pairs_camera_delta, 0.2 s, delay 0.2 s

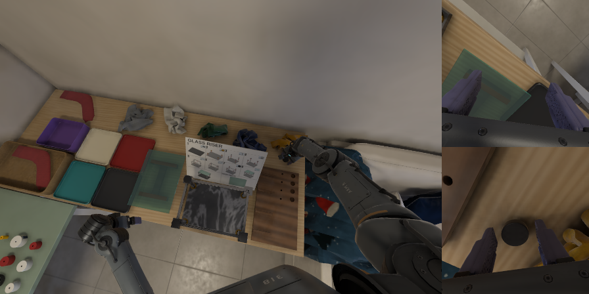R 413 75 1053, 0 38 92, -55 -77 32, 57. L -420 348 747, 0 38 92, -96 27 -11, 94. Base. Head -17 68. Camera 1027, 0 -38 -92

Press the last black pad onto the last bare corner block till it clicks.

R: position x=-1 y=+0 z=+0 grip=-27 | L: position x=+0 y=+0 z=+0
